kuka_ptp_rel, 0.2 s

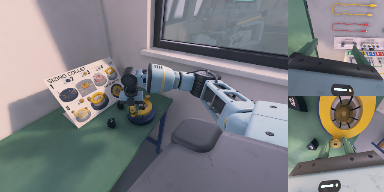R joints 96 55 -74 99 81 -93 -92, 508 -324 98, 0 0 -100, -71 -70 0, 40. L joints 16 114 10 86 114 -93 0, 408 581 306, 0 0 -100, 0 100 0, 110. Torso joints 436. Base. Head -45 38. Camera 158 -61 540, 56 -56 -62, -71 -71 0

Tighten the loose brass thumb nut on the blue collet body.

R: PTP_REL {A1 0.09, A2 0.00, A3 -0.09, A4 0.13, A5 0.05, A6 0.02, A7 -23.62}
